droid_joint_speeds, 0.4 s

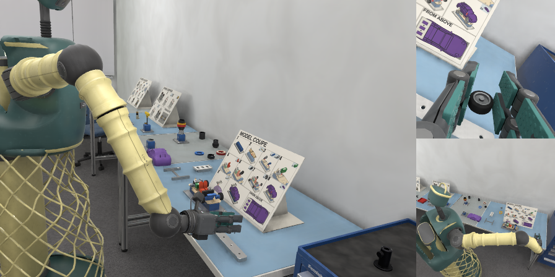R joints 111 43 -1 77 -89 59 17, 886 -552 955, 81 54 -23, 58 -79 20, 29. Torso joints 752. Base. Camera 832 -1500 1472, -4 96 -26, 100 5 6

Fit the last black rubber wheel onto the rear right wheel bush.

[0.19, -0.12, -0.16, 0.20, -0.22, -0.13, -0.48, 0.82, 0.008, 0.000, 0.000, 0.000]
